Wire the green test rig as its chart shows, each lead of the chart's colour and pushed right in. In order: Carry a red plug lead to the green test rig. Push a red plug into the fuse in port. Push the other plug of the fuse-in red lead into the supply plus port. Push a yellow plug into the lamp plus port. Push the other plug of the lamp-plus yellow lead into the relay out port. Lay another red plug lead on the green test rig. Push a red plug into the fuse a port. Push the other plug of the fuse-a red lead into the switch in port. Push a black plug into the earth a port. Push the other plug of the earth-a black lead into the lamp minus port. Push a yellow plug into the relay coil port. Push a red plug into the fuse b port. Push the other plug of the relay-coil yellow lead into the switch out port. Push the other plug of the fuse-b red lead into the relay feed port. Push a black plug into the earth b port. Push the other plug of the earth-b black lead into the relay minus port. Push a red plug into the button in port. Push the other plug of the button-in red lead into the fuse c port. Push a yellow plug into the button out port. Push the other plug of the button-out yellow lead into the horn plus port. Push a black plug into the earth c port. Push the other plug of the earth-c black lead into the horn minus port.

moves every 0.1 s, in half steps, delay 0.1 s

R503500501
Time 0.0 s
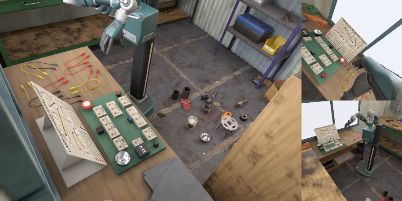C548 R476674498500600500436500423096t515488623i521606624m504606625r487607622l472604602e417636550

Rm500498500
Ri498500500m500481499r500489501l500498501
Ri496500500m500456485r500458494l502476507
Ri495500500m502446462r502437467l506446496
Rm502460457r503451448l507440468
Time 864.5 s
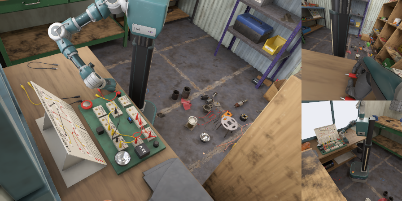C548 R466751500483591537591500542010t517529606i518565608m506543574r490540566l479539560e401679523

R503502501
hold
R501504502l500499500
hold
R503500501500500500500
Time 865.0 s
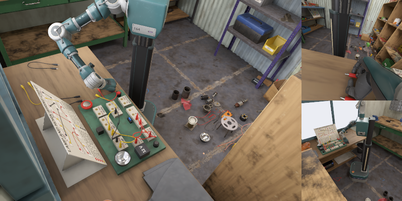C548 R466751500483592537591500542010t517529606i518565608m506543574r490540566l479539560e401679523

R503498501
hold
Rl500501500
hold
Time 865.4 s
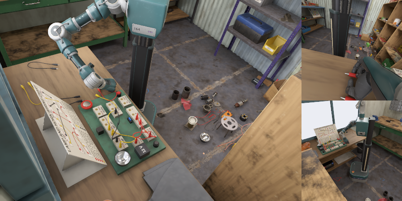C548 R465752500484592537591500542009t517529606i518565608m506543574r490540566l479538559e401679523

hold
R502498499501500502500t500501500i500499500
Rt500505500i500495500
hold
Ri501495500
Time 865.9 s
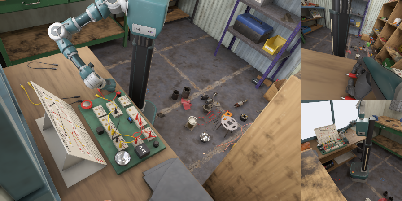C548 R465751500483591537591500542006t517532606i518562608m506543574r490540566l479539559e401679523

Ri501495500
Rt500501500i501495500
R503500501t500498499i500498499
R503502501t501504498i501495497m500500498r500500499l500500499
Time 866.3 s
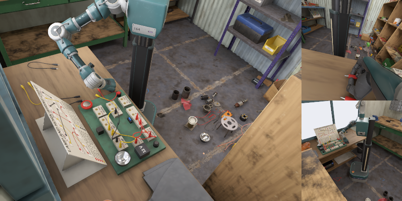C548 R465751500483591537591500542002t517534607i519557609m506543574r490540566l479539559e401679523

Rt501508496i501492495m500500497r500500497l500500497
R501504502t501510495i502491495m500500497
Rm500500497r500500497l501500497
R501502502m500500497r500500497
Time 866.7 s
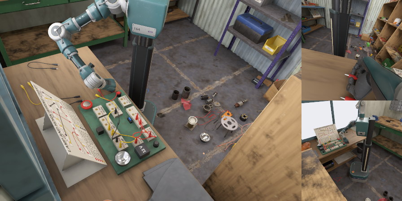C548 R465752500483592536591500542000t518535606i520556607m506544571r490540563l479539556e401679523

Rt500509496m500500497l501501498
Ri500491495m500500497r500500497l500500498
hold
Rm500500497r500501497l500500498
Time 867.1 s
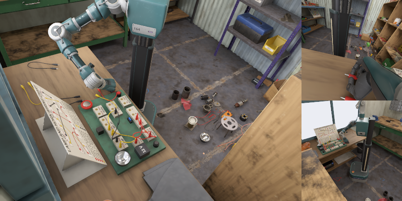C548 R465752500483592537591500542000t518535606i519556607m506544567r490540560l479539554e401679523

hold
Rm500500497r500501498l500501499
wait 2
R501492502m500501499r500501499l500501499
R499482503
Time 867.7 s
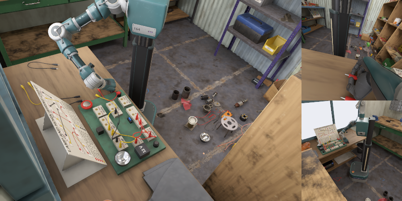C548 R465752500483591537591500542000t518535606i519556607m507544563r490541557l479540552e401679523

R499468503503502501500t500507496i501492496r500501499l500501499
R499456503508502504500t500505498i501494498r499501499
R494448500513502506500t500504498i501495498
R487444498517504507500r500501500
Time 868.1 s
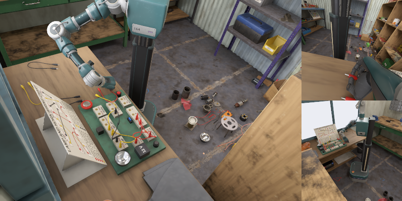C548 R465746500482590539591500541000t518535606i519556608m507545563r490542556l478542551e400677523

R478446497520504508500t500504498m500500501
R472446497520504510500l500500501
R470452498520504508500
R469454496515504507500
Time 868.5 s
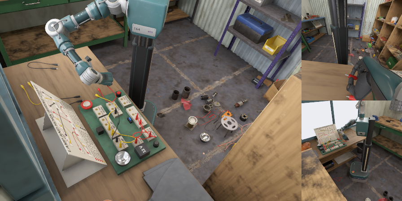C548 R460734500479584550592500539001t518535606i519556608m507545563r490543556l478542551e399673521

R465458491513502506500m500500499l501500500
R461458486510502505500
R458460483510502503500
R456460481510502503500
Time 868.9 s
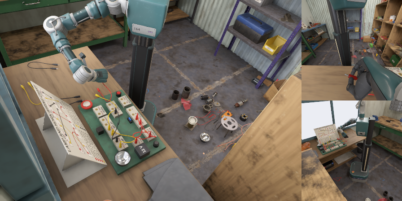C548 R451724498477577559593500536001t518535606i519556608m507545563r490543556l478542551e396669522

R454462484510502505500e492476496
R453462486510502505500
R454462490508502504500
R456462494507504502500
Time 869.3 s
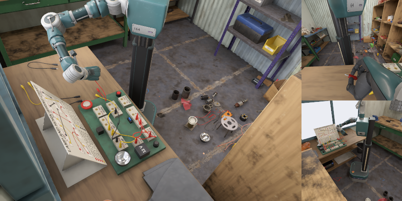C548 R443717495476573564594500535001t518535606i519556608m507545563r490543556l478542551e395665521

R457462498505504502500e487470511
R458464502505504502500
R469472502e490472508
R482484502503502501500
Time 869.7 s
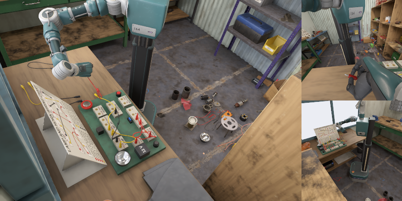C548 R433709494477570568595500532001t518535606i519556608m507545563r490543556l478542551e393660523

R494492500
hold
hold
R503500503
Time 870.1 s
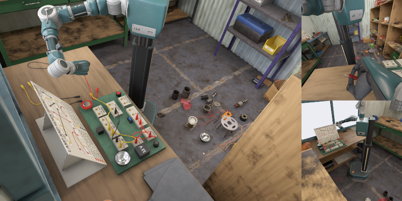C548 R430707494478569569595500531001t518535606i519556608m507545563r490543556l478542551e392658524

hold
hold
hold
hold
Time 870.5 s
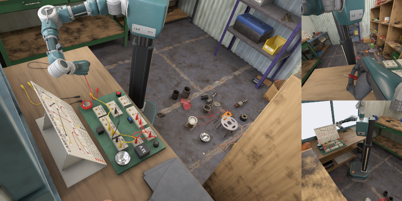C548 R430707494477569569595500532001t518535606i519556608m507545563r490543556l478542551e392658524

hold
hold
hold
hold
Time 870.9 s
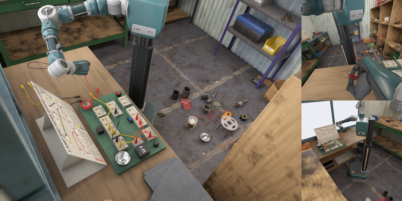C548 R430707494477569569595500532001t518535606i519556608m507545563r490543556l478542551e392658524

R498498507
R494494515
R488490525
R483484536
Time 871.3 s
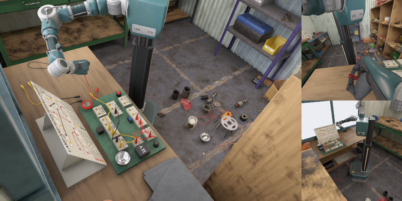C548 R430707495477569569595500532001t518535606i519556608m507545563r490543556l478542551e392657525

R479480539
R483478537
R486476532
R489472529
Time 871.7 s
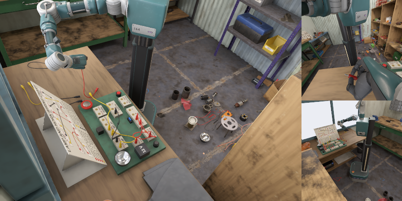C548 R426704502478569568595500532001t518535606i519556608m507545563r490543556l478542551e389654533

R496470525
R501468521501502502500
R504466518e494476519
R503466516500504500500
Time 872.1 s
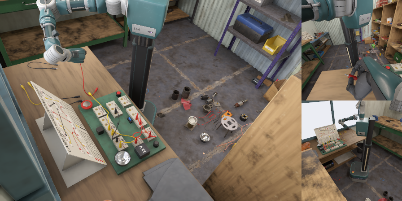C548 R424698508477569568595500531001t518535606i519556608m507545563r490543556l478542551e387651539

R505464515500506500500
R505462513500508500500e494476521
R504460511500506500500
R506460511500504500500e496472514
